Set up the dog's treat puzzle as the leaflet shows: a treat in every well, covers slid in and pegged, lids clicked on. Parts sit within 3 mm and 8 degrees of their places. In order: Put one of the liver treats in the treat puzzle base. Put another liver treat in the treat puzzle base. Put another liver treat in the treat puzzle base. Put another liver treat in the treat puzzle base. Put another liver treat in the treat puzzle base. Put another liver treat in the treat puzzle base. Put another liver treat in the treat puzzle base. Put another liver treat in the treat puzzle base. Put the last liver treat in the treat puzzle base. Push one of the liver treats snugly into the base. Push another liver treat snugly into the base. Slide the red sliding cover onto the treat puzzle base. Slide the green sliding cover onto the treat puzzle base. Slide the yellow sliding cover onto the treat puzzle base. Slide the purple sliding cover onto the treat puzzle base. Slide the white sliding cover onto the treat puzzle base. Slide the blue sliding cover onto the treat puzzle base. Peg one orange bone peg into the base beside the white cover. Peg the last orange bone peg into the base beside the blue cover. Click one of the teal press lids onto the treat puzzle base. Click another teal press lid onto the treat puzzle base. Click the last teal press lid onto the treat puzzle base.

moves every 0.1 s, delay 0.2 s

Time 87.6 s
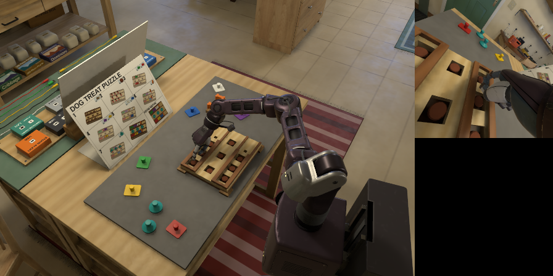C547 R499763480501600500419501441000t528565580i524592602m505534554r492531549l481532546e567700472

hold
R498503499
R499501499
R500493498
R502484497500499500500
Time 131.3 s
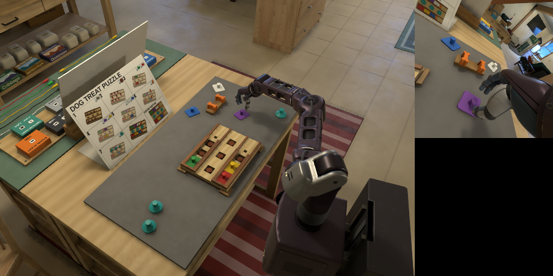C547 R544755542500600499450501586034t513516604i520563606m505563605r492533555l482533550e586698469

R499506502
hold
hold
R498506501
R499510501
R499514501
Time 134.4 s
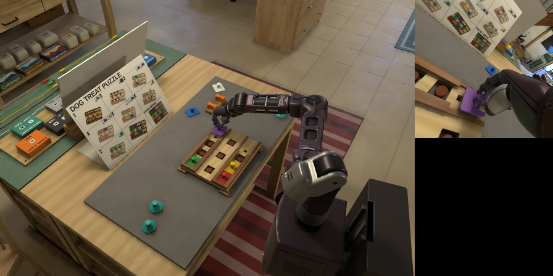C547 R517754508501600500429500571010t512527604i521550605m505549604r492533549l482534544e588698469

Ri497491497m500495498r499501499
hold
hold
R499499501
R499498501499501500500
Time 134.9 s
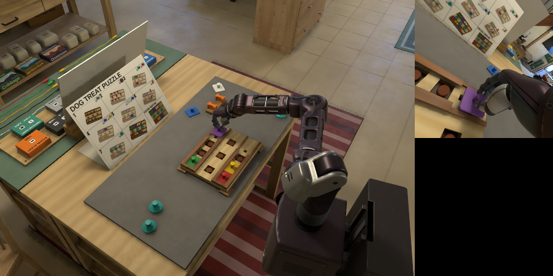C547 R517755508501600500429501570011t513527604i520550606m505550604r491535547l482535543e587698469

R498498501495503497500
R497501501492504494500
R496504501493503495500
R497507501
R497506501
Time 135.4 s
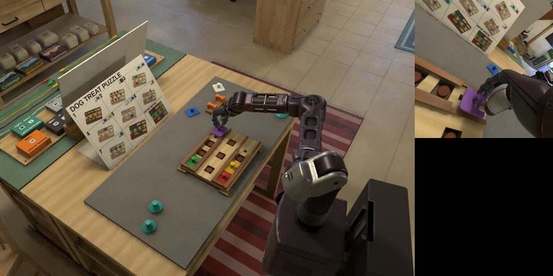C547 R517754508504600494431507572011t513527604i520551606m505549604r491535547l482535543e586698469

R496505502501500501500
R497505501505501506500
R500507498508501511500
R501505496506500510500
R500503496
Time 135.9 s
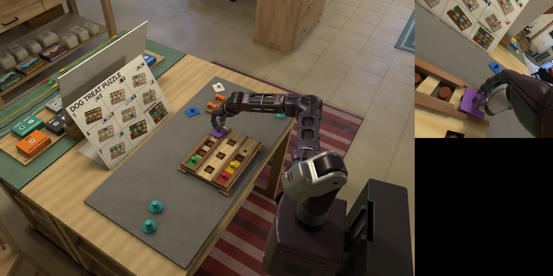C547 R515756508503600493432507573011t512527604i520550606m505549604r491535547l482535543e584698469

hold
hold
hold
hold
hold
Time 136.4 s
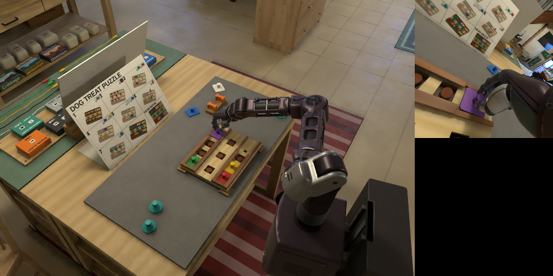C547 R516757506494600498432497573011t513527604i520550606m505549604r491535547l482535543e588698468

R495501494
R490501486
R482501475
R477502467
R472502461
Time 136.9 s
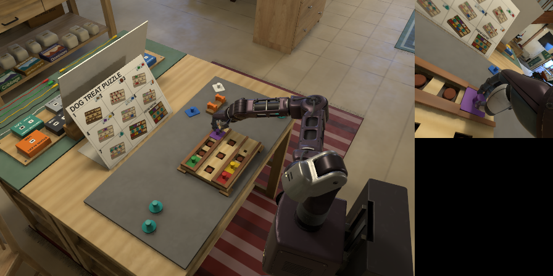C547 R515757504494600498432497573011t512527604i520550606m505549604r491535547l482535543e588698468

R471501458
R474500463t501513496i498490496m500496498r500501499
R479500470t501514495i498489496
R484500480t502513496i498490496
R489500486
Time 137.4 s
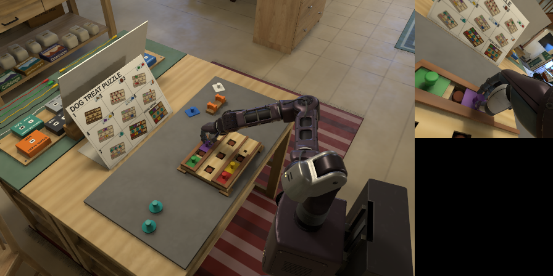C547 R503757486494600499432497574011t512527604i520550606m505550604r491535547l482535543e581700470

R494500494t503515495i498489496m500494498
Rt502514496m500495498
R498500500t503516495i498488496m500494498
Rt503518494i498487495m500493497
Rt503518493
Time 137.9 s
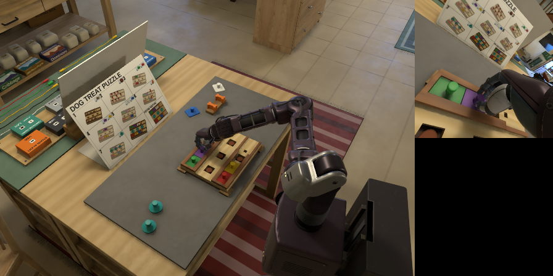C547 R499757480494600498432497574010t512527604i520550606m505550605r491536547l482535543e577701471

Rt501509497i498493497m500496498
Rt500499500i499500500m500501500
Rt500498500i499503500m500503500
R498500501t500496500i500504500m500504500
R498497501t500490500i500512499m500510500r500500501l500500501
R498493501m500510500r500498505l501498502
R498489501t501494500i499507500r500499504l500498504
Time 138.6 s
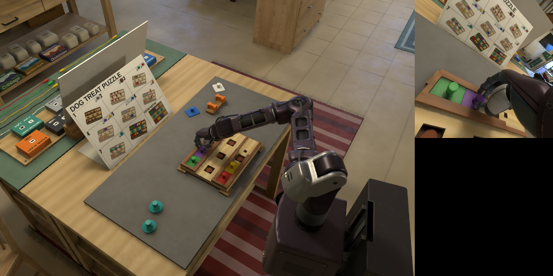C547 R499757480494600498432497573017t512524604i521554606m504554605r491536547l482535543e577701471

R498487501m501503500r500498504l500499503
R499489500r500500504l500500502
R498494500r500500504
Rl500500501
Rl500500501
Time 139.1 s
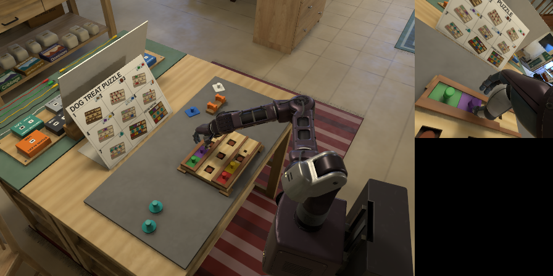C547 R499751480494600498432497573034t513516604i520563606m505563605r492534553l482533547e578700471

Rl500500501
Rl501500501
Rl501500501 B498497501
Rl500500501 B495492504
Rl500500501 B492485508
Rl500500501 B488479512
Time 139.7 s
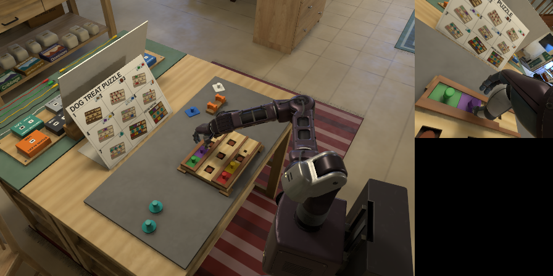C547 R499751480494600498432497573034t513516604i520563606m505562605r492534555l482533549e578700471

B485473515
B482467518
B479461520
B476456523
B474452526
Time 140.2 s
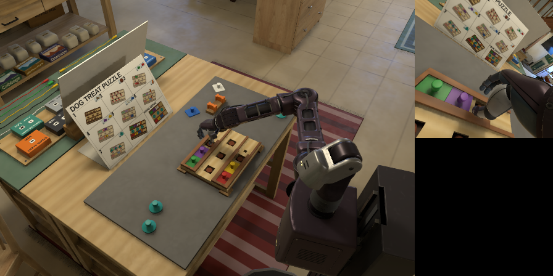C547 R504751486494600498429497570034t513516604i520563606m505563605r492534555l482533550e583700480

B471447528
B470444529
B468440532
B467437534
B466436534
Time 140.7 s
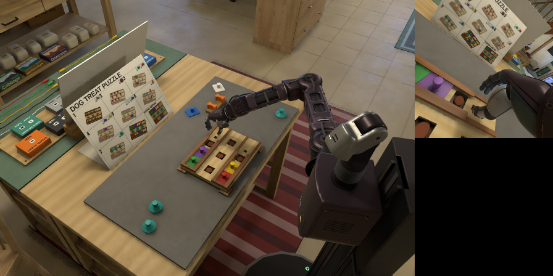C547 R512751500495600498422497563034t513516604i520563606m505563605r492534555l482533550e591700501

B465433535
B464433535
B463433536
B464433536
R497502500 B465434535
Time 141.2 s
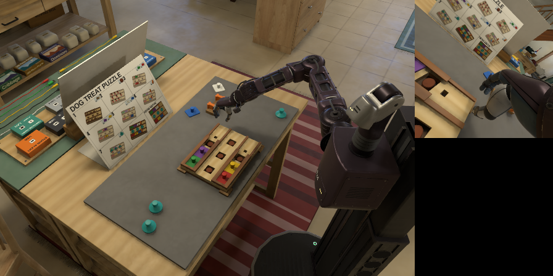C547 R521751520495600497415497553034t513516604i520563606m505563605r492534555l482533550e602699530

B466435534
B467439532
B468440532
B470445530
B473449527
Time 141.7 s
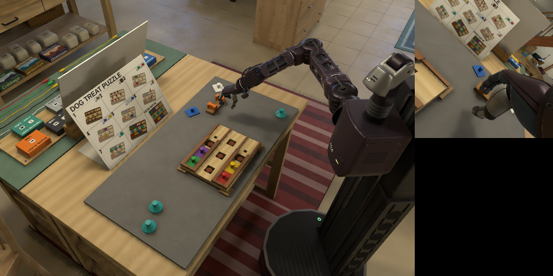C547 R527751539495600496409497542034t513516604i520563606m505563605r492534555l482533550e607699560

B475453525
B477458522
B479463520
B483469517
B486475514
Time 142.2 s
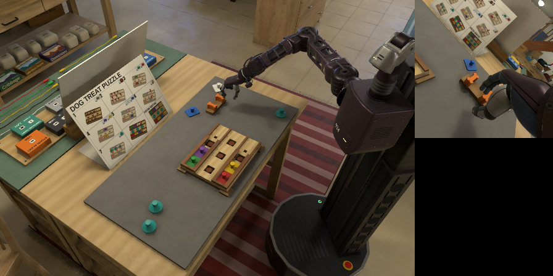C547 R530751554496600496406497533034t513516604i520563606m505563605r492534555l482533550e607699583

B489481510
B493487507
B497494503
hold
hold
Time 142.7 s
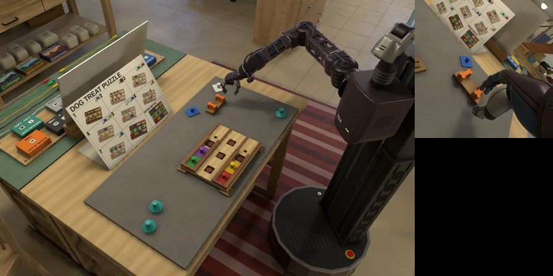C547 R531751560496600496404497530034t513516604i520563606m505563605r492534555l482533550e607699594

hold
hold
R496497510500503499500
R492492518501506498500
R486491533501511498500
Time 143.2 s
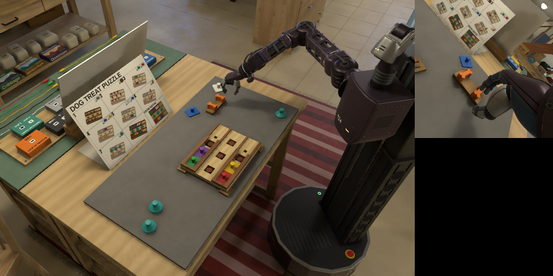C547 R531751560496600496405497530034t513516604i520563606m505563605r492534555l482533550e607699594

R482495545501515498500
R479501554501518498500
R478507554501519498500
R480518549502518498500
R483528541502517498500
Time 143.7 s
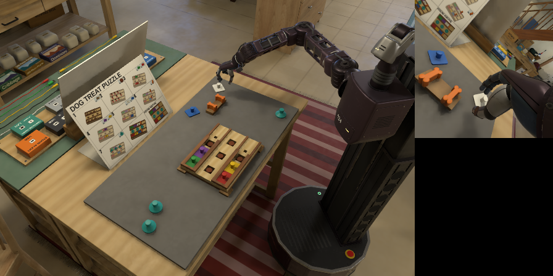C547 R523748581499600498415500553034t513516604i520563606m505563605r492534555l482533550e604699593

R489533527502513498500
R493531514501509499500
R496520505501505500500
hold
hold
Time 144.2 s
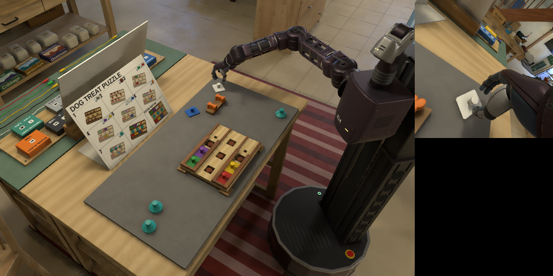C547 R519759592501600499427501568034t513516604i520563606m505563605r492534555l482533550e598703590

R498503501
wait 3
R498503502
R498504503
hold
hold
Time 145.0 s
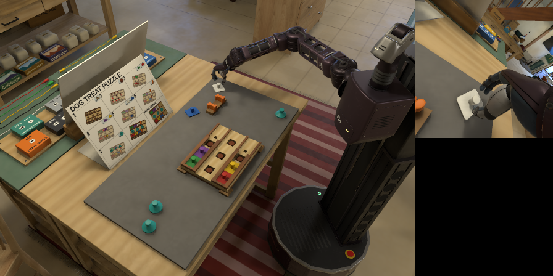C547 R519760593501600500427500569034t513516604i520563606m505563605r492534555l482533550e597703590

R497502501
hold
R497504501
R497507502
R497511503499500500500
R497512503
R497511503t500505500i500494500m500496500
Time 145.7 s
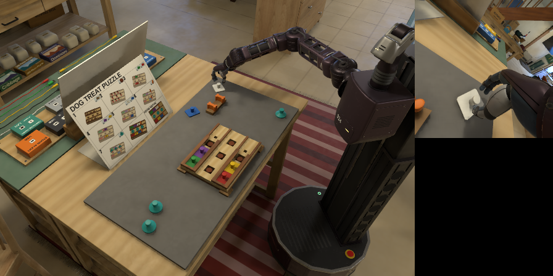C547 R518761593501600500427500569034t513516604i520563606m505563605r492534555l482533550e597704590

R497508502
R497506501i500494500m500496500
Rt500504500i500494500m500496500
Rt500504500i500494500m500496501
Rt500504500i500494499m500496500
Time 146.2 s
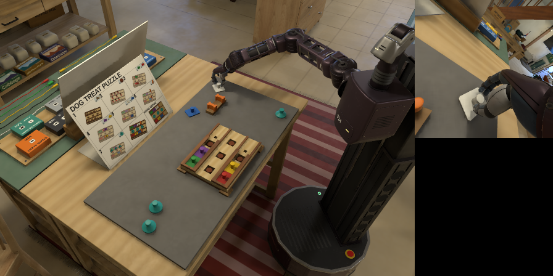C547 R518765593500600499427501569025t513520604i520557606m505559605r492534555l482533550e596705589

Rt500504500i500494500m500495500
Rt500502500m500495500
R498499502500498500500t500499500i500500499m500495500
R497493502500495500500t500504499i499496499m500499500
R497485499500490500500t501513497i499493498m500497498r500500499l500500499
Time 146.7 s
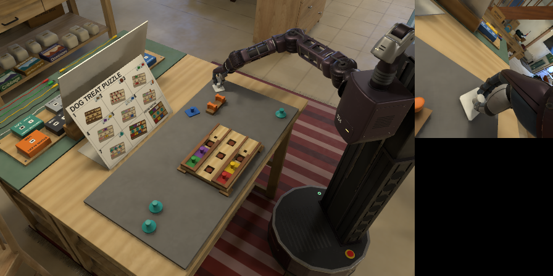C547 R518765593500600500427501569015t513524605i520550606m505552605r492534555l482533550e596705589

R497479496500486500500t501517495i499491498m499495497r500500497l501500498
R498478492500483500500
R498480487500482500500t502515495i498490496m500493497l501501498
R498485482500481500500r500500498l501500498
R497489479499481500500r500500498l500500498
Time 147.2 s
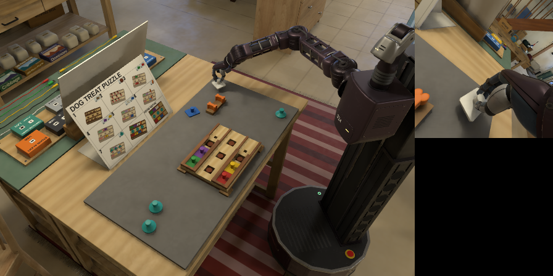C547 R518757591500600500417500555011t512526604i521549606m505550605r492534553l482533548e599702591

R496494476499480500500
R497498474500480499500i498491497m499494498r500500498l500500498
R497501472500480499500
R497502471500480499500
R497502471499480500500t504515495m500494497r500501498l500501499
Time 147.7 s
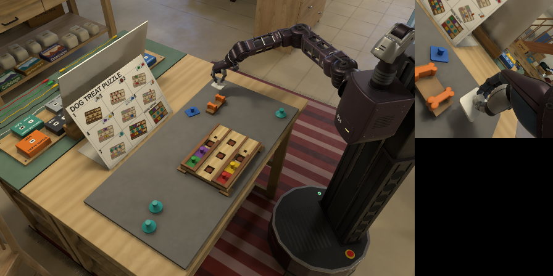C547 R518751580500600500403500526011t512526604i521549606m506550605r492534550l482533545e601701592

R498501472499480500500
R498501473499480500500
R498501473500480500500
R497502473500480500500
R497502473500480500500i497489496r500501499l500501499
